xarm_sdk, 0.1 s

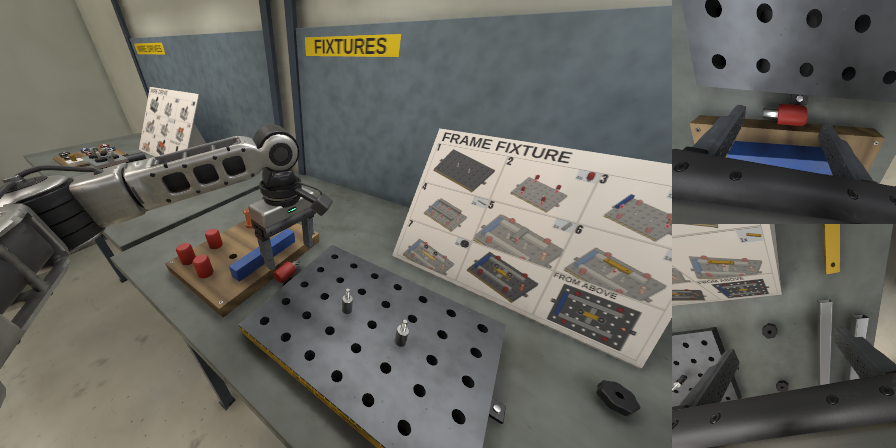R 432 -340 216, 0 0 -100, -20 -98 0, 110. L 465 244 70, 0 -1 -100, -91 42 0, 84. Base. Head 19 34. Camera 124 29 403, 78 27 -56, 32 -95 0
right.set_servo_cartesian([431.7, -340.0, 215.9, -179.9, -0.1, -11.6])
right.set_gripper_position(850)
left.set_servo_cartesian([465.0, 243.9, 70.5, 180.0, -0.4, -115.0])
left.set_gripper_position(652)
base.move(0.0, 0.0, 0.0)
head.move(18.9, 34.1)

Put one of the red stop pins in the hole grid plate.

right.set_servo_cartesian([431.8, -340.0, 216.0, -179.9, -0.1, -11.6])
left.set_servo_cartesian([465.9, 253.6, 66.5, 179.7, 0.0, -108.0])
